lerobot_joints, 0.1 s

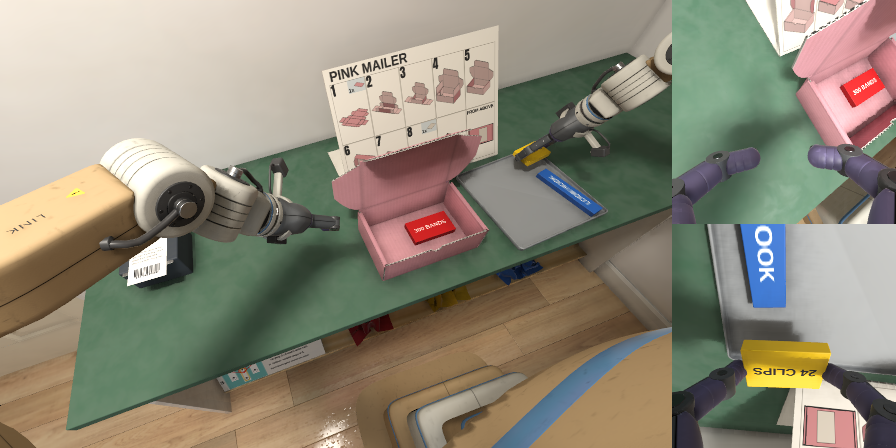R joints 69 42 -80 70 -57 -18 9, 537 -349 62, 37 7 -92, -18 98 0, 63, tips 0 -40 146, 0 40 146. L joints 92 53 -105 110 -45 -4 -151, 442 220 153, 31 -42 -85, -45 -85 26, 36, tips 0 27 130, 0 -26 130. Torso joints 553. Base. Camera 128 240 610, 55 -11 -83, -30 -95 -7
{"right_j1.pos": 68.8, "right_j2.pos": 42.4, "right_j3.pos": -79.8, "right_j4.pos": 70.5, "right_j5.pos": -57.1, "right_j6.pos": -18.2, "right_j7.pos": 9.0, "right_grip.pos": 50, "right_thumb_x.pos": 0.0, "right_thumb_y.pos": -39.7, "right_thumb_z.pos": 145.7, "right_index_x.pos": 0.0, "right_index_y.pos": 40.2, "right_index_z.pos": 146.2, "left_j1.pos": 92.3, "left_j2.pos": 53.3, "left_j3.pos": -105.5, "left_j4.pos": 109.7, "left_j5.pos": -44.8, "left_j6.pos": -4.3, "left_j7.pos": -150.6, "left_grip.pos": 29, "left_thumb_x.pos": 0.0, "left_thumb_y.pos": 26.7, "left_thumb_z.pos": 130.0, "left_index_x.pos": 0.0, "left_index_y.pos": -26.3, "left_index_z.pos": 130.3, "t1.pos": 553.1, "forward.pos": 0.0, "left.pos": 0.0, "turn_left.pos": 0.0}

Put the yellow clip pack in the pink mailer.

{"right_j1.pos": 72.8, "right_j2.pos": 44.7, "right_j3.pos": -77.5, "right_j4.pos": 79.2, "right_j5.pos": -65.2, "right_j6.pos": -18.6, "right_j7.pos": 13.2, "right_grip.pos": 39, "right_thumb_x.pos": 0.0, "right_thumb_y.pos": -23.3, "right_thumb_z.pos": 142.9, "right_index_x.pos": 0.0, "right_index_y.pos": 14.9, "right_index_z.pos": 141.3, "left_j1.pos": 92.3, "left_j2.pos": 53.3, "left_j3.pos": -105.5, "left_j4.pos": 109.7, "left_j5.pos": -44.8, "left_j6.pos": -4.4, "left_j7.pos": -150.6, "left_grip.pos": 29, "left_thumb_x.pos": 0.0, "left_thumb_y.pos": 27.2, "left_thumb_z.pos": 129.8, "left_index_x.pos": 0.0, "left_index_y.pos": -25.6, "left_index_z.pos": 130.3, "t1.pos": 553.1, "forward.pos": 0.0, "left.pos": -0.1, "turn_left.pos": 0.0}
